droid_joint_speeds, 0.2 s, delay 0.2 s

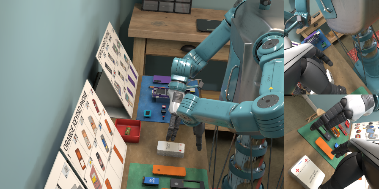R joints 43 -1 -66 101 35 -75 -11, 338 151 98, 14 0 -99, 8 100 1, 96, tips 15 -11 123, 21 104 125, 4 105 125. L joints 63 80 -86 127 -69 54 119, 250 236 113, -18 -4 -98, 8 99 -6, 39, tips 15 -9 125, 15 -84 126, 6 -43 74. Torso joints 355. Base. Camera 478 1565 961, -2 -89 -46, -100 -2 6

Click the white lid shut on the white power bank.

[0.01, 0.00, 0.01, 0.01, 0.01, -0.02, 0.00, 0.00, 0.000, 0.000, 0.000, 0.000, 0.000, 0.000, 0.000, 0.000, 0.000, 0.00, 0.00, 0.00, 0.00, 0.00, 0.00, 0.00, 0.59, 0.000, 0.000, 0.000, 0.000, 0.000, 0.000, 0.000, 0.000, 0.000, 0.000, 0.000, 0.000, 0.00]
